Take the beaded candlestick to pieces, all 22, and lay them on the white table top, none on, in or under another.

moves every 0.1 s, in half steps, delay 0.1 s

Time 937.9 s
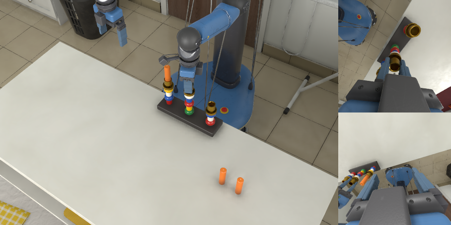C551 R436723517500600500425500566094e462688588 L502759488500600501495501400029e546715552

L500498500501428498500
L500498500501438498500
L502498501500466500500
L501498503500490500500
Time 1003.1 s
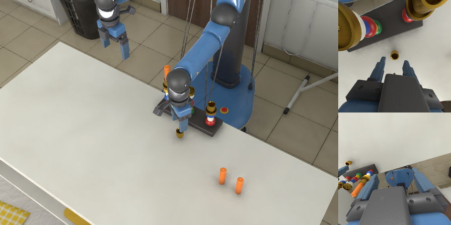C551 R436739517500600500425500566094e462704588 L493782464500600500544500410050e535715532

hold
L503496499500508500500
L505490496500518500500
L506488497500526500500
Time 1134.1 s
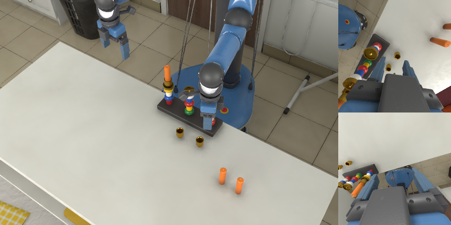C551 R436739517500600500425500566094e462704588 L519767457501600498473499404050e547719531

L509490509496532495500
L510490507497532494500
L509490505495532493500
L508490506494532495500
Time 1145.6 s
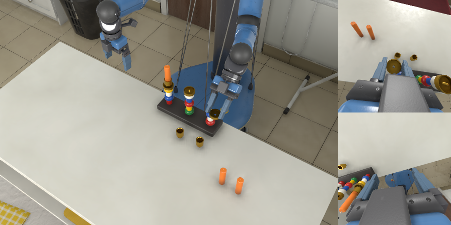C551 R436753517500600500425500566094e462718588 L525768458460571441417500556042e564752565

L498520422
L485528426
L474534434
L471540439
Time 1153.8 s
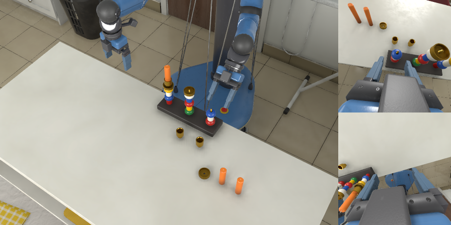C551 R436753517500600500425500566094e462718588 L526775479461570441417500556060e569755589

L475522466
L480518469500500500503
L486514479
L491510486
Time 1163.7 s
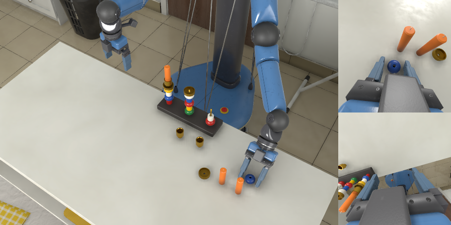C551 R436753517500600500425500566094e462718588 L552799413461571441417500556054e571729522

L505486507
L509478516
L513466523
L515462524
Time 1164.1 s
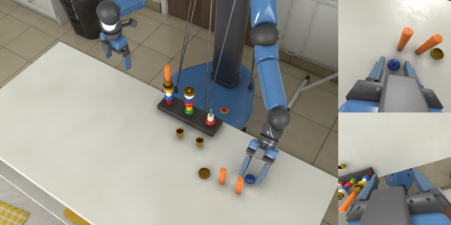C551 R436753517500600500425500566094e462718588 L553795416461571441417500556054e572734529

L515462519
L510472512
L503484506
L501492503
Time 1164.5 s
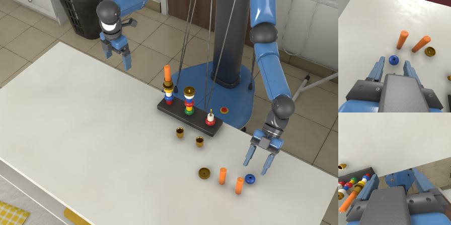C551 R436753517500600500425500566094e462718588 L556788419461571441417500556054e573738533

hold
hold
L498498508
L496496520
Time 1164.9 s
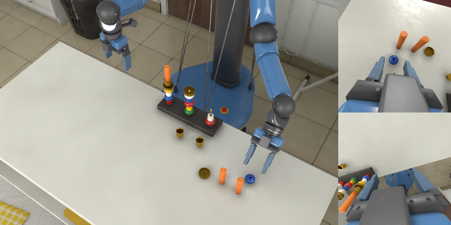C551 R436753517500600500425500566094e462718588 L556787420461571441417500556054e573738534

L493494539
L489490555
L486486569
L485482580
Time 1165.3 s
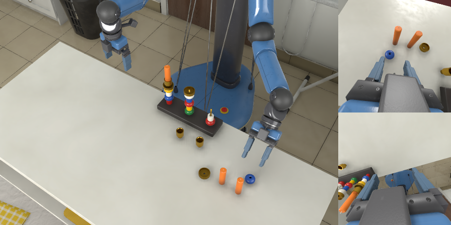C551 R436753517500600500425500566094e462718588 L554785429461571441417500556054e571745546

L484482582
L482484581
L480486580
L476486580
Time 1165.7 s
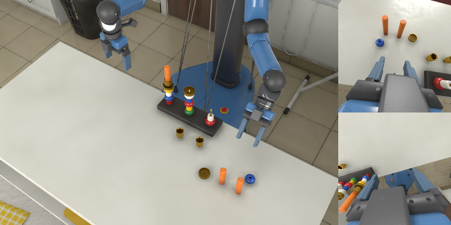C551 R436753517500600500425500566094e462718588 L551781448461571441417501556054e569752564

L471486580
L466486577500502500503
L460490572
L453496568500500500497
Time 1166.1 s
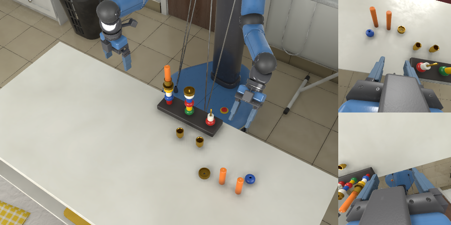C551 R436753517500600500425500566094e462718588 L543778467461571441417501556057e568754580

L447498562499500502497
L444498554
L446504539
L450512521
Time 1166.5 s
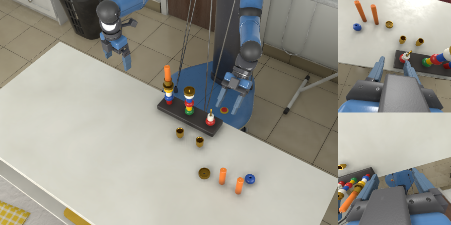C551 R436753517500600500425500566094e462718588 L532778478461570441417501556054e569755590

L460520499502500501497
L469524481
L476522469
L481520467500502500500
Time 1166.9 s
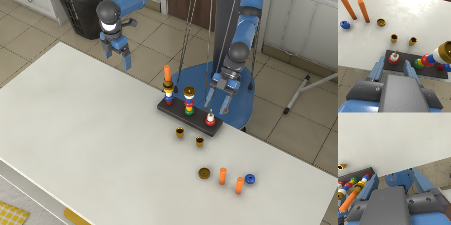C551 R436753517500600500425500566094e462718588 L524783477461571441417500556054e569755586

L486514475
L491508484
L496504491
hold
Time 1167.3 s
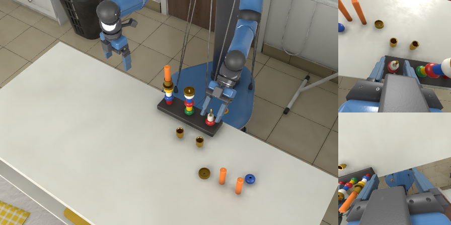C551 R436753517500600500425500566094e462718588 L521785472460571441417500556051e567755582

L502500501500500500503
hold
hold
hold
L499498502500500500503
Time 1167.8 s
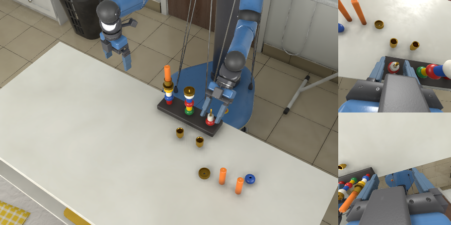C551 R436753517500600500425500566094e462718588 L521786472460571441417500556054e567755582

L499498502500500500497
L500500500
hold
hold
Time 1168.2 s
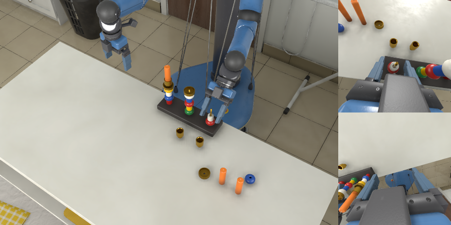C551 R436753517500600500425500566094e462718588 L521786472460571442417500556051e567755582

hold
L500498500500500500497
L500498500500500500497
L500500500500500500497
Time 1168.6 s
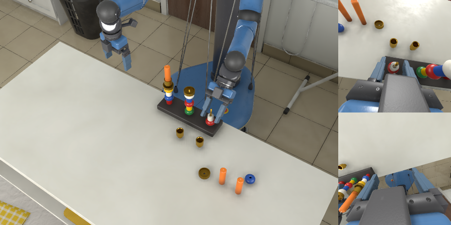C551 R436753517500600500425500566094e462718588 L521786472460571442417500556048e567755582

hold
L500500500500500500497
hold
L500498500500500500497
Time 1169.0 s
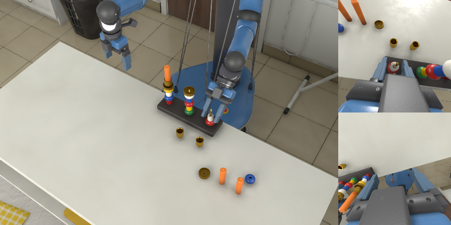C551 R436753517500600500425500566094e462718588 L521786472460571442417500556042e567755582

hold
L502500501500500500497
L501500503
L499500502500500500497
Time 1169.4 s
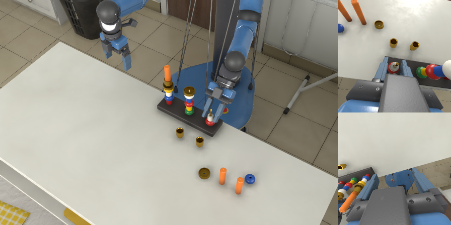C551 R436753517500600500425500566094e462718588 L521786472460571442417500556036e567755582

hold
L500498500500500500497
hold
L500500500500500500497
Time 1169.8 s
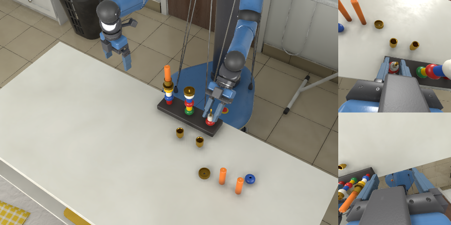C551 R436753517500600500425500566094e462718588 L521786472460571442417500556030e567755582

hold
L500500500500500500497
hold
L502498501500500500497
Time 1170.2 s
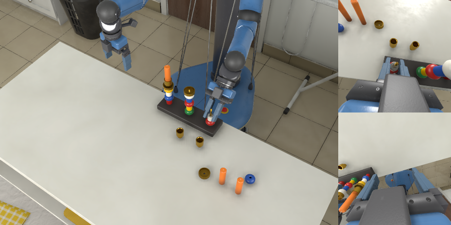C551 R436753517500600500425500566094e462718588 L521786472460571442417500556024e567755582

hold
L500500500500500500497
hold
L500498500500500500497
L500498500500500500497
L500498500500500500497
L502500501500500500497
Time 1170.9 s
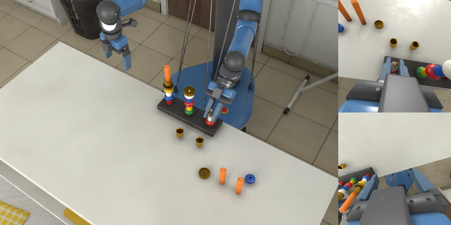C551 R436753517500600500425500566094e462718588 L521786472460571442417500556022e567755582

L502500501500500500497
L500494500500500500497
L500484500500500500497
L500474500500500500497
L500466500498500499497
L500460500498500499497
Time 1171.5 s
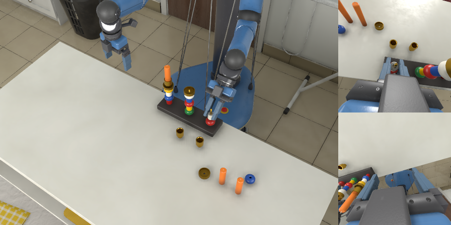C551 R436753517500600500425500566094e462718588 L521782472460571442417500556022e567755581

L500456500500500500497
L500456500502500501497
L500456500500500500497
L501458498
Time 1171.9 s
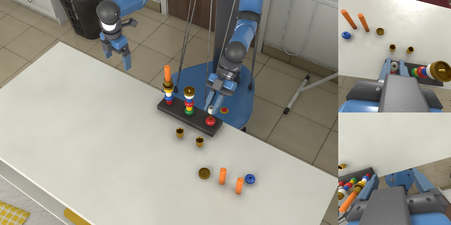C551 R436753517500600500425500566094e462718588 L521772472460571442417500556022e566754579

L505460496500500500497
L516470482500500500497
L532484465
L543496448
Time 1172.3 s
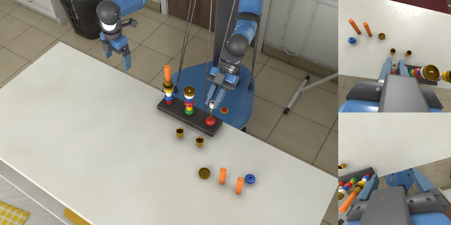C551 R436753517500600500425500566094e462718588 L523765469460571441417501556022e565754574

L550502436
L549508429
L541514427
L530524425500498500500
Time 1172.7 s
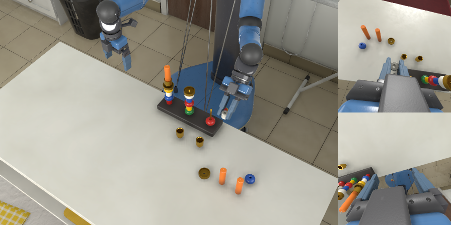C551 R436753517500600500425500566094e462718588 L534766454460571442418500557022e566751561

L519536424
L511546427
L505550426500500500497
L503552429498500499497
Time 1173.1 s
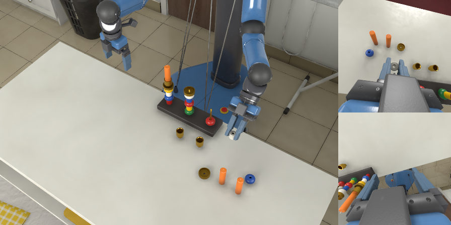C551 R436753517500600500425500566094e462718588 L537775437460571442417500556022e566746548

L502552436498500499497
L500548448500498500497
L500544466500498500497
L498544483498500499497
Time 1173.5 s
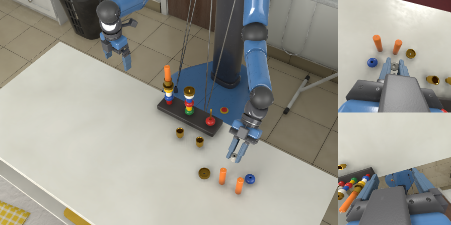C551 R436753517500600500425500566094e462718588 L538786424460571442417500556022e566740537

L498544495498500499497
L499540502500500500497
L499530502500500500497
L500518500500500500497
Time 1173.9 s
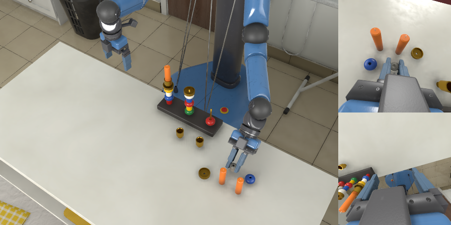C551 R436753517500600500425500566094e462718588 L538795422460571441417500556022e566739535

L500506500500500500497
hold
L500498500500500500497
L499500502500500500497
L500500500500500500497
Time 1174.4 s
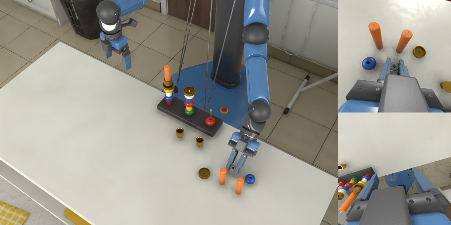C551 R436753517500600500425500566094e462718588 L538797422460571441417500556022e566739535

L500502500500500500497
L500502500500500500497
L499502502500500500497
L499500502500500500497
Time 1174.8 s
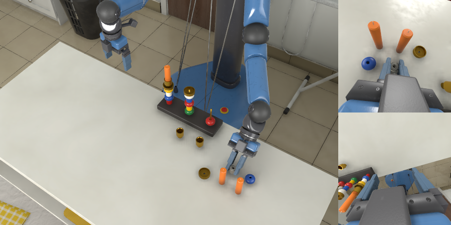C551 R436753517500600500425500566094e462718588 L538798422460571441417500556022e565739535

L499502502500500500497
L500502500500500500497
L502500501500500500497
L501500503500500500497
L501502503500500500497
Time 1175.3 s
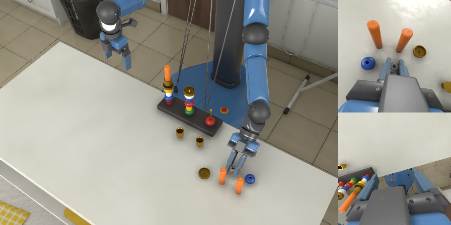C551 R436753517500600500425500566094e462718588 L538798422460571441417500556022e565739535

L500500500500500500497
L500502500500500500497
L499504502500500500497
L500500500500500500497
L500500500500500500497
L500500500500500500497
L500500500500500500497
L500500500500500500497
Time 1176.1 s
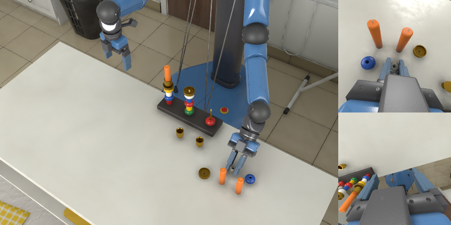C551 R436753517500600500425500566094e462718588 L538798422460571441417500556022e565739535

L500500500500500500497
L500500500500500500526
hold
L501500503
hold
L500498500
hold
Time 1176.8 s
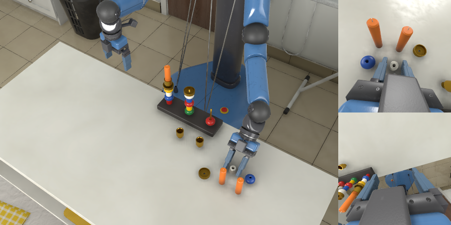C551 R436753517500600500425500566094e462718588 L538798423460571441417500556048e565739535

hold
hold
L501494503
L505486507
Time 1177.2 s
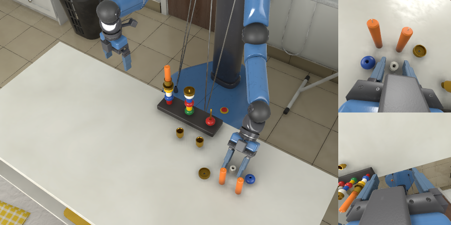C551 R436753517500600500425500566094e462718588 L538798423460571441417500556048e565739535

L510476515
L512466520
L513462523
L513464523
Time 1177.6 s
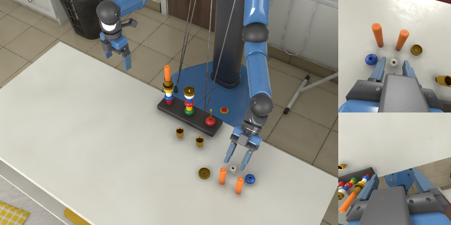C551 R436753517500600500425500566094e462718588 L540791427460571441417500556048e567743541

L509474516
L507484508
hold
hold
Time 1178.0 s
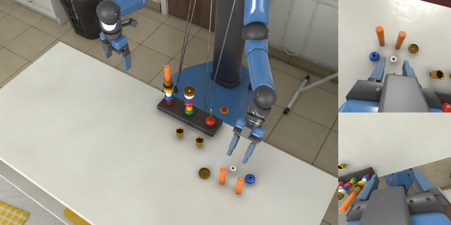C551 R436753517500600500425500566094e462718588 L542787429460571441417500556048e567744544

L499500502
hold
hold
L501496507
L502494517
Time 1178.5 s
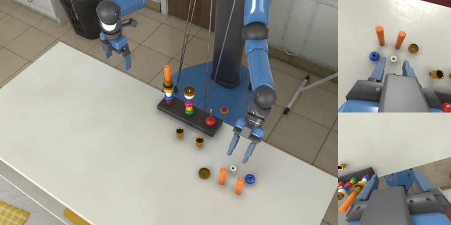C551 R436753517500600500425500566094e462718588 L542787430460571441417500556048e567745544

L502494535
L503492551
L505490568
L505486577
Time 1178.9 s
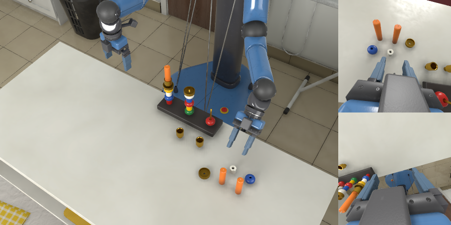C551 R436753517500600500425500566094e462718588 L543785441460571441417500556048e568749555

L505486582
L502488582
L496492581
L487496577500500500504
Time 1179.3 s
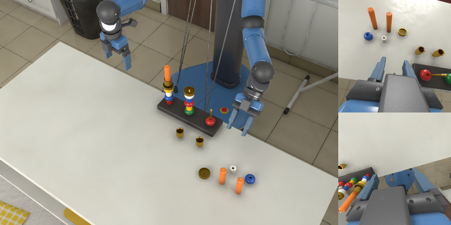C551 R436753517500600500425500566094e462718588 L543782459461570441417501556048e568754573

L473500574
L458504571500500500508
L452508565
L451510558
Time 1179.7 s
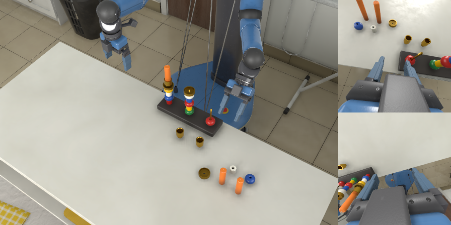C551 R436753517500600500425500566094e462718588 L535783475461571441417501556056e569755588

L454514539
L458518516
L465520493
L472518476502502501505
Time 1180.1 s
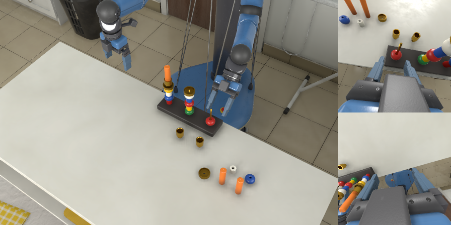C551 R436753517500600500425500566094e462718588 L526787479461571441417501556056e570755591

L475520471
L477520470
L485516476
L492508485500500500497
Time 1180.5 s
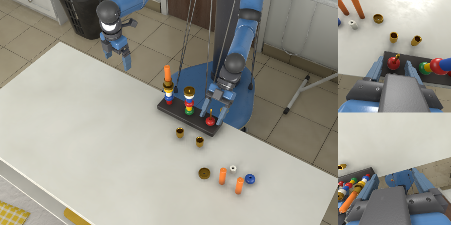C551 R436753517500600500425500566094e462718588 L521792473460571442417500556061e568755584

L495502493
hold
hold
hold
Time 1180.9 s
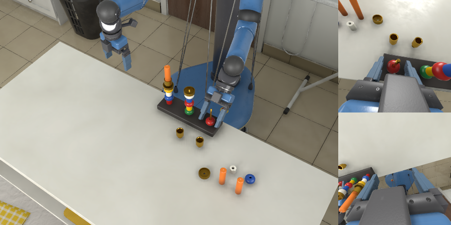C551 R436753517500600500425500566094e462718588 L520792472460571442417500556058e567755583

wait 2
L503498499500500500497
L504498497500500500497
L504498497499500502497
hold
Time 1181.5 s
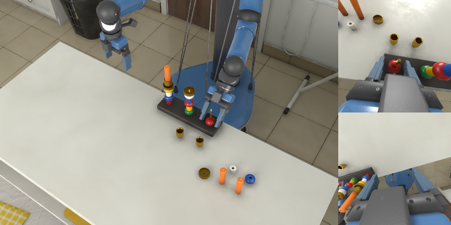C551 R436753517500600500425500566094e462718588 L521792472460571442417500556052e567755582

L502500501500500500497
hold
L500498500498500499497
hold
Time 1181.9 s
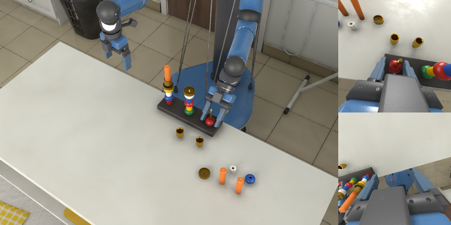C551 R436753517500600500425500566094e462718588 L521792472460571442417500556046e567755583

L499500502500500500497
hold
L500500500500500500497
hold
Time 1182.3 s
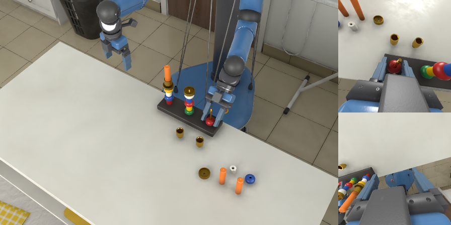C551 R436753517500600500425500566094e462718588 L521792472460570441417500556040e567755583

L500498500500500500497
hold
L500500500500500500497
hold
